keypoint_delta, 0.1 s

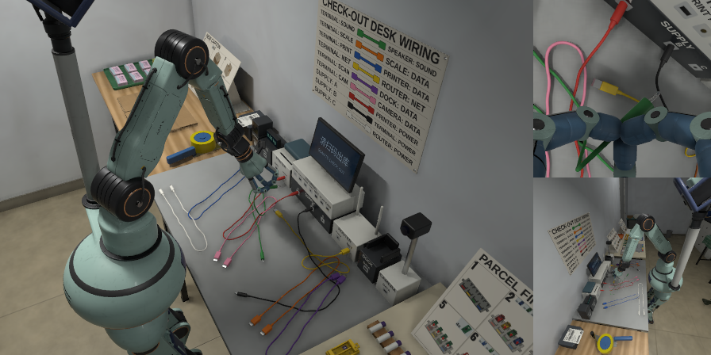R 6 985 1148, 49 87 0, 46 -26 -85, 1, tips 0 -9 134, 7 3 130, -7 7 134. Base. Camera 1112, 0 63 77, 100 0 0

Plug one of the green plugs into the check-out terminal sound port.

R499497516499499515499502525t500506495i497499498m508492492 B500500500
